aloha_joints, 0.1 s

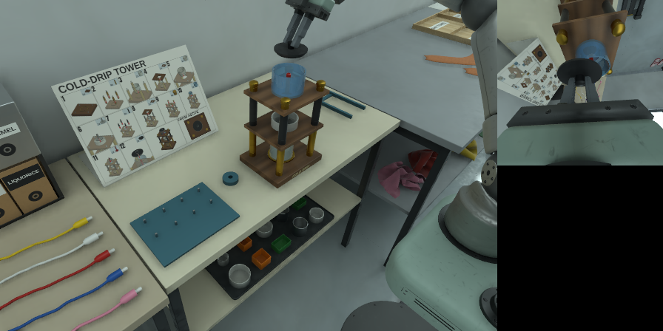R joints 51 59 95 77 144 -84 -56, 600 32 364, 3 50 -86, -100 6 -1, 18. Torso joints 520. Base. Camera 28 672 690, 57 -49 -66, -65 -76 1
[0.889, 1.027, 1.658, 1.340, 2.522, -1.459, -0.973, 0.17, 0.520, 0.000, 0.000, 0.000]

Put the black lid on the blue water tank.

[0.908, 1.019, 1.691, 1.443, 2.532, -1.419, -0.941, 0.08, 0.520, 0.000, 0.000, 0.000]
